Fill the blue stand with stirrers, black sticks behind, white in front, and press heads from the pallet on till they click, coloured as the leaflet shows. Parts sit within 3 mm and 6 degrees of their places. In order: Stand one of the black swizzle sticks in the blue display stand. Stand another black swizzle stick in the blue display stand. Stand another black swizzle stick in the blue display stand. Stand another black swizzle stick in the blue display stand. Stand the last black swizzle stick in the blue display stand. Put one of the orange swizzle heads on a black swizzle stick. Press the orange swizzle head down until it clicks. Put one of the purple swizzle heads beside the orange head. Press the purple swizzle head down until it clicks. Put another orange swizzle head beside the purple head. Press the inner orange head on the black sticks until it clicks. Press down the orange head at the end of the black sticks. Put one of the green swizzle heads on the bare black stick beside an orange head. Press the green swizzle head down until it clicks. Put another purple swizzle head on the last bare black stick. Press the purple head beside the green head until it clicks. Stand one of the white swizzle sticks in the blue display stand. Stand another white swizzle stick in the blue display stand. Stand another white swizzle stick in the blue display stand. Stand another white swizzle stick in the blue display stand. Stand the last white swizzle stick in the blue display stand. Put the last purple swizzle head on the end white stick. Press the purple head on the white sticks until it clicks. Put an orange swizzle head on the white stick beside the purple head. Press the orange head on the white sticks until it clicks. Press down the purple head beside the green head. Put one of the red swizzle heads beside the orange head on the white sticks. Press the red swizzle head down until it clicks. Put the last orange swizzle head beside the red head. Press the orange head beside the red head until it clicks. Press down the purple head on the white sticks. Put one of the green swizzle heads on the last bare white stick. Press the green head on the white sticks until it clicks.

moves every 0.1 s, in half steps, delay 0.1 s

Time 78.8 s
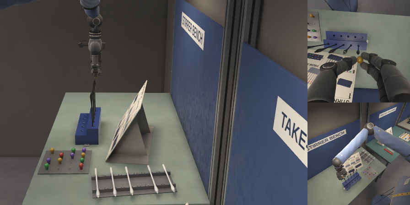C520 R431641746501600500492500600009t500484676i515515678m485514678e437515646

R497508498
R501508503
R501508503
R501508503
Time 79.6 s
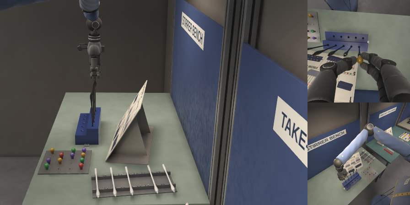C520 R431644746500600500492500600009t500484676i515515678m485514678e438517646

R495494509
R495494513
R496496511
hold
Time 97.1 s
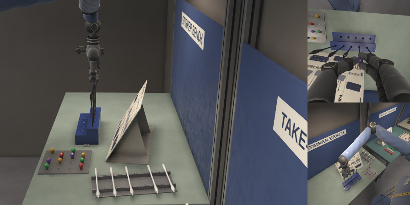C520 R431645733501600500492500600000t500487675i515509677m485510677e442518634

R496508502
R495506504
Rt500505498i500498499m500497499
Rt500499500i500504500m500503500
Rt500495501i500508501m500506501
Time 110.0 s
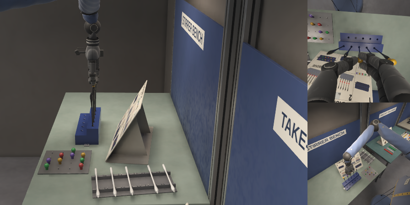C520 R433644721500600500492500600000t500487676i515507676m485512678e444517622

R496514500
Rt500508497m500492497
Ri500498499
R496510500
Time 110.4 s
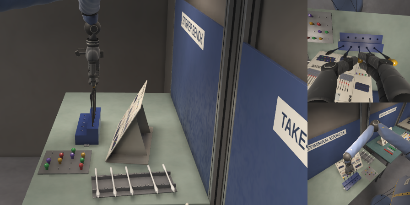C520 R433645721500600500492500600000t500487676i515507676m485512677e444518622

hold
R495508501
R493506500t500506498i500499500m500494498
Rt500502499m500498499
Rt500499500i500501500m500501500
R496506500t500498500i500502500m500502500
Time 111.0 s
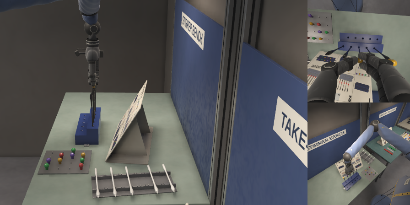C520 R432645721500600500492500600001t500486676i515507676m485513677e444518622

Rt500497500i500504500m500503500
hold
Rm500502500
Ri500502501
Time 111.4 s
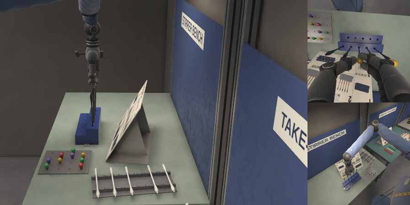C520 R432645721500600500492500600007t500483676i515510676m485516677e444518622

R496498500i500502501
R496492500
R496486502t500498499i500503500m500502500
R496470502t500498500
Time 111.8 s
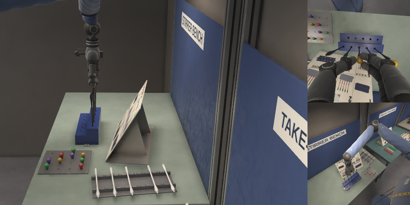C520 R432644721500600500492500600010t500482676i515512677m485517677e444517622

R496456507t500496500i500507500m500504500e494472499
R496438523t500497501i500507501m500503501e489462512
R495428545t500497501e484462532
R494442579i500503501e479476564
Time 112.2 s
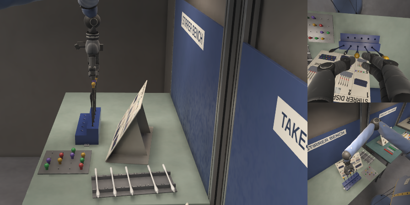C520 R432633725500600500492500600019t500479676i515519677m485520678e442510625

R495470601i500502501e476492590
R495512598
R495542578
R496554544
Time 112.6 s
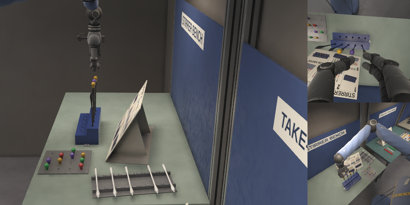C520 R431634744500600499492501600020t500478677i515520678m485521678e437512643

R496544519
R496526502
hold
hold
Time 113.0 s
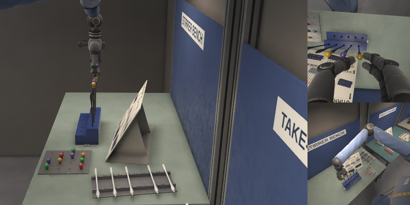C520 R431640746500600500492500600020t500478677i515521678m485521678e438516645

hold
R496508502
R497518501
R497520501
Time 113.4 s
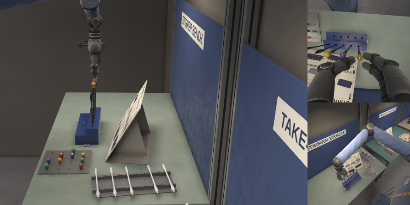C520 R431642747500600500492500600020t500478677i515521678m485521678e438518646

R497516501
R497508501t500503499i500497499m500497499
Rt500502500i500498500m500498500
Rt500503499i500497499m500497499
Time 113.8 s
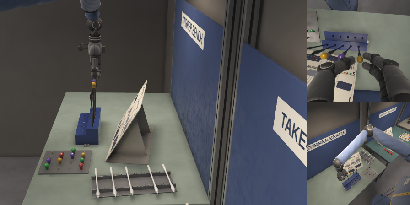C520 R431644747500600500492500600017t500480676i515519678m485519678e438520646

Rt500502500i500498500m500498500
Rt500504500i500496500m500496500
hold
Rt500504500i500496500m500496500
Rt500504500i500496500m500496500
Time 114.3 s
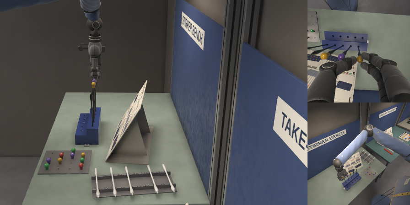C520 R431644747500600500492500600008t500484676i515515678m485515678e438520646

Rt500504500i500496500m500496500
Rt500499500i500501500m500499500
Rt500503499i500498499m500498499
Rt500507497i500495498m500495498
Rt500509496i500493497m500494497
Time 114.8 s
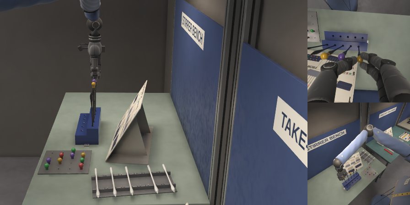C520 R431644747500600500492500600004t500486676i515513678m485513678e438520646

R497500501
R497502501t500508497i500493498m500494498
R497504501
hold
Ri500494498
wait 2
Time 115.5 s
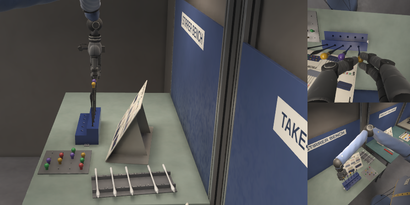C520 R431644747500600500492500600001t500488676i515512677m485510677e438520646

R492504498e499498502
R490504494e501500498
Rt500504498i500497498m500498499
Rt500499500i500502500m500503501
Rt500495501i500505501m500506501
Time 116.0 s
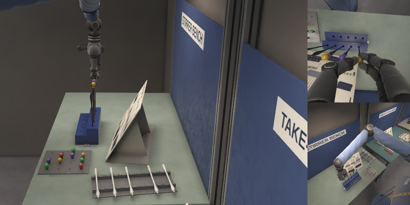C520 R431645746500600500492500600002t500487676i515512677m485511677e438519645

Rt500494501i500505501m500506501
R496502500t500495501i500504501m500506501
Rt500496501i500503501m500504501
R496490500t500499500i500501500m500501500
